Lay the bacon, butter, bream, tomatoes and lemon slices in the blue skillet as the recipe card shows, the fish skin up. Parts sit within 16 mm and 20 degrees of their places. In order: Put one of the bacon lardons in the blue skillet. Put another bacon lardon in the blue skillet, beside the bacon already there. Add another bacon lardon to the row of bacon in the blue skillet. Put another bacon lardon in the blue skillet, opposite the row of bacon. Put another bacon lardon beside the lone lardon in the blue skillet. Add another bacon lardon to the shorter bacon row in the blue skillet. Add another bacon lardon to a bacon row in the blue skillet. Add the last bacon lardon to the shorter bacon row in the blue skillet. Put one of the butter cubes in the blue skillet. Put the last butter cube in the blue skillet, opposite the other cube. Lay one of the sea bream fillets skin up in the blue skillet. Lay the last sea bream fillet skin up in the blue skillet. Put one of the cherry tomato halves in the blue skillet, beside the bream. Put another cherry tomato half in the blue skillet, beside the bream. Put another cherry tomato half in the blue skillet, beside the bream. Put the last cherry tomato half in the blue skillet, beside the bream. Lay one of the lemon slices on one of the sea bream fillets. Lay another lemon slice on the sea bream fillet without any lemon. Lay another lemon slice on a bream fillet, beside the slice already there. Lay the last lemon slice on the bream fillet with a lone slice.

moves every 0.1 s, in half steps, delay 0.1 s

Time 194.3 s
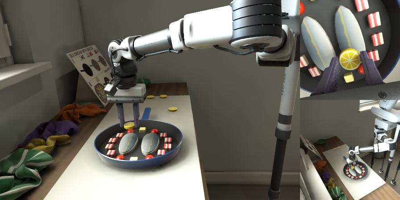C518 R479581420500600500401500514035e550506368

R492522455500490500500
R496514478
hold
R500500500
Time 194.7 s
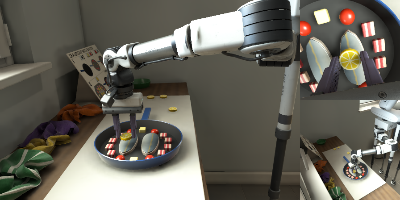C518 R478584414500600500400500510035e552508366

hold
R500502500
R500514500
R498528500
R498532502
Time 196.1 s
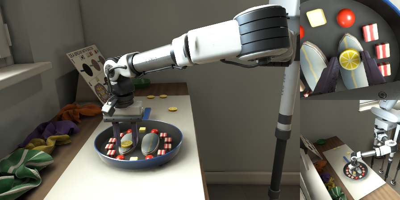C518 R477591414500600500400500510053e551511366

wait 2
R500498502
R502480504
R507460513500504500500
R519450538500512500500
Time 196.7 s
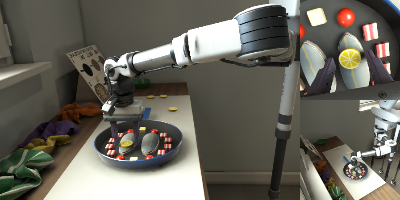C518 R478588415500600500400500510052e551508366

R532450567500522500500
R546460594500530500500e487478515
R554470608500534500500e478484520
R558480615500536500500e466486527
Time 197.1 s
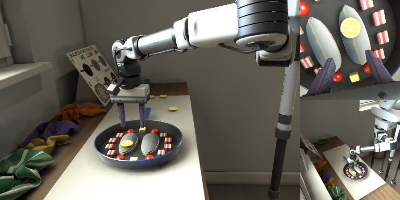C518 R485579430500600500404500527052e549503369

R561484619500536500500e457486536
R563492619500534500500e451490540
R563496619502534498500
R560502617502534498500
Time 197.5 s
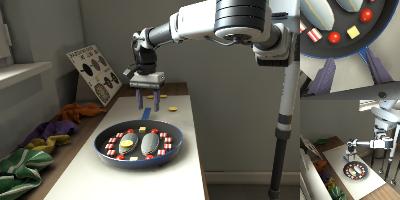C518 R498576454499600499413500550052e539501378

R561506619500536500500
R561510619500536500500
R558514615502534500500
R553518602502530500500
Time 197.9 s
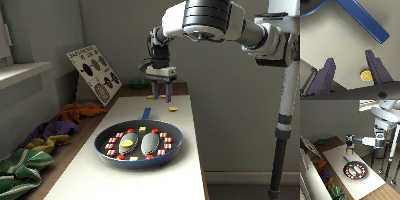C518 R510577479500600499429500570052e525500394

R546522584500526500500
R531524559500520500500e463520555
R517522537502514500500
R507514515
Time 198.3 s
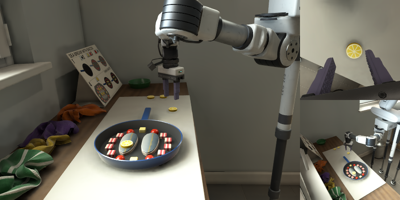C518 R519582494500600499442500581052e517504407

hold
hold
R500500500
R500504500
R500516500
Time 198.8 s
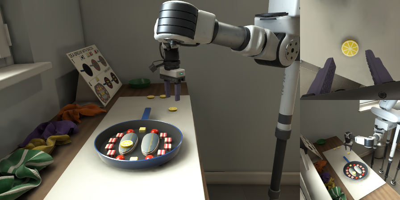C518 R519583496500600500443500582052e517504407

R500530500
R500544500
R500548500
R500542500
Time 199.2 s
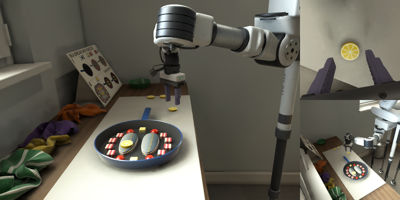C518 R519590496500600500443500582052e515508408

R500530498
R500516500
hold
hold
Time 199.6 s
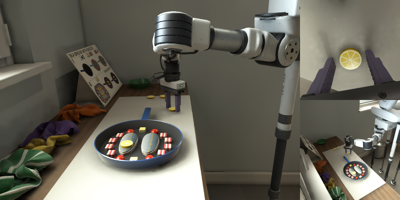C518 R519595496500600500443500582052e514510409

hold
R500498500500500500481
hold
hold
hold
